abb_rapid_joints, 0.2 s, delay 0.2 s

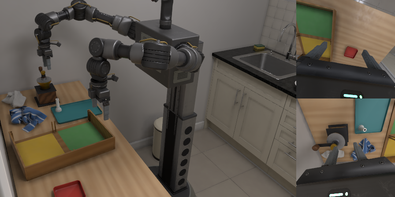R joints 113 46 -127 72 -76 21 108, 574 -491 267, 0 1 -100, -11 99 1, 48. L joints 113 29 -105 98 -84 19 157, 538 232 326, 0 0 -100, 0 100 0, 110. Torso joints 888. Base. Camera 969 1256 1010, -48 -73 -49, -85 53 5
T_ROB_R: MoveAbsJ [113.4,45.6,-126.5,72.3,-76.3,21.5,107.9], vmax, fine, tool0;
T_ROB_R: g_MoveTo 48.1;
T_ROB_L: MoveAbsJ [113.4,29.5,-105.4,98.1,-83.7,19.5,157.0], vmax, fine, tool0;
T_ROB_L: g_MoveTo 110.0;
Set_torso [887.5];
Set_base [0.0,0.0,0.0];

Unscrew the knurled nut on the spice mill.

T_ROB_R: MoveAbsJ [106.7,43.0,-123.7,53.3,-79.6,23.0,142.5], vmax, fine, tool0;
T_ROB_L: MoveAbsJ [113.4,29.5,-105.4,98.0,-83.7,19.6,156.9], vmax, fine, tool0;
